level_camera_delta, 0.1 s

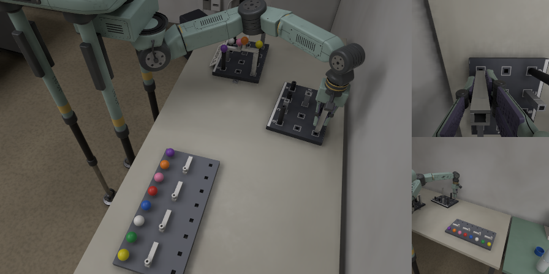R 377 779 701, 0 100 0, -92 0 40, 17. Base. Camera 876, -1 78 63, 100 1 0

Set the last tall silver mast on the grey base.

R499503500500500500483 B500500500
